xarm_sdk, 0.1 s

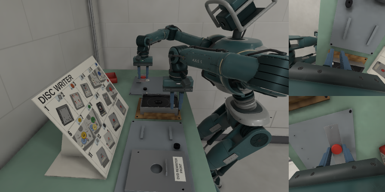R 485 -104 69, 0 1 -100, 100 1 0, 35. L 317 277 87, -1 0 -100, 100 1 -1, 20. Base. Camera 385 914 448, 8 -89 -45, -100 -9 -1
right.set_servo_cartesian([485.3, -104.2, 68.7, 179.9, -0.4, 90.8])
right.set_gripper_position(269)
left.set_servo_cartesian([316.7, 276.9, 87.3, -179.5, -0.2, 90.8])
left.set_gripper_position(157)
base.move(0.0, 0.0, 0.0)

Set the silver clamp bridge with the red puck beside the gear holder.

right.set_servo_cartesian([506.1, -155.3, 66.2, 179.8, -0.2, 90.7])
right.set_gripper_position(203)
left.set_servo_cartesian([308.5, 221.7, 89.2, -179.6, 0.3, 90.8])
